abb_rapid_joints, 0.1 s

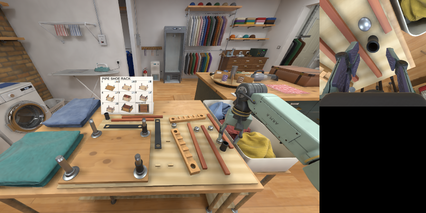R joints 107 103 -78 90 -76 102 -146, 486 -464 101, 0 0 -100, -75 -67 0, 54. Torso joints 618. Base. Camera 241 -28 510, 81 -26 -52, -31 -95 0
MoveAbsJ [107.2,103.2,-78.0,89.8,-76.3,101.8,-146.4], vmax, fine, tool0;
g_MoveTo 54.3;
Set_torso [617.6];
Set_base [0.0,0.0,0.0];

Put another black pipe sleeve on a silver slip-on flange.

MoveAbsJ [107.3,102.8,-78.3,90.1,-76.8,101.3,-146.3], vmax, fine, tool0;
